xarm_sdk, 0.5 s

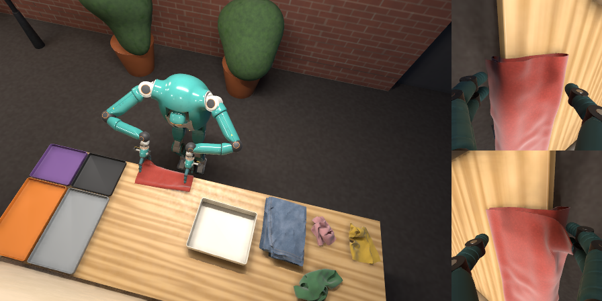R 477 -165 840, 52 -1 -85, -85 0 -52, 110, tips 0 -64 146, 12 63 147, -12 63 147. L 478 161 838, 52 0 -86, 86 -1 52, 111, tips 0 65 146, 12 -63 147, -12 -64 147. Base. Camera 1114 493 2483, -48 -6 -87, -22 97 5
right.set_servo_cartesian([476.6, -165.5, 839.9, -148.6, -0.3, -90.5])
right.set_gripper_position(743)
right.move_thumb(0.0, -64.4, 145.7)
right.move_index(11.5, 63.2, 147.1)
right.move_middle(-11.5, 62.7, 147.0)
left.set_servo_cartesian([478.1, 160.8, 838.4, 148.9, 0.0, 89.6])
left.set_gripper_position(748)
left.move_thumb(0.0, 64.6, 145.9)
left.move_index(11.5, -63.5, 147.2)
left.move_middle(-11.5, -63.6, 147.2)
base.move(0.0, 0.0, 0.0)

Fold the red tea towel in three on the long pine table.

right.set_servo_cartesian([456.8, -164.4, 816.5, -156.6, -0.3, -90.4])
right.set_gripper_position(850)
right.move_thumb(0.0, -76.0, 145.5)
right.move_index(11.5, 74.0, 147.0)
right.move_middle(-11.5, 74.3, 147.0)
left.set_servo_cartesian([459.1, 159.8, 817.8, 156.6, 0.0, 89.6])
left.set_gripper_position(850)
left.move_thumb(0.0, 75.5, 145.7)
left.move_index(11.5, -74.0, 146.9)
left.move_middle(-11.5, -74.0, 147.0)
base.move(-0.2, 0.0, 0.0)
